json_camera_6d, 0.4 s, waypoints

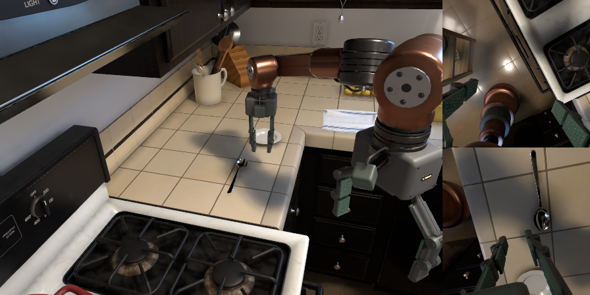R 136 -7 1215, 6 85 52, -97 -6 22, 38. L 236 145 555, 5 85 52, -45 -45 77, 138. Camera 719, -5 -85 -52
{"right": {"position": [0.136, -0.007, 1.215], "rotation": [-0.224, 0.520, -0.825, -0.973, -0.064, 0.224], "gripper": 0.038}, "left": {"position": [0.236, 0.145, 0.555], "rotation": [-0.892, 0.271, -0.361, -0.449, -0.445, 0.775], "gripper": 0.138}}

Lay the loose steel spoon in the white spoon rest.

{"right": {"position": [0.048, 0.059, 1.193], "rotation": [-0.207, 0.516, -0.831, -0.977, -0.068, 0.201], "gripper": 0.034}, "left": {"position": [0.236, 0.145, 0.556], "rotation": [-0.892, 0.272, -0.361, -0.449, -0.445, 0.775], "gripper": 0.138}}
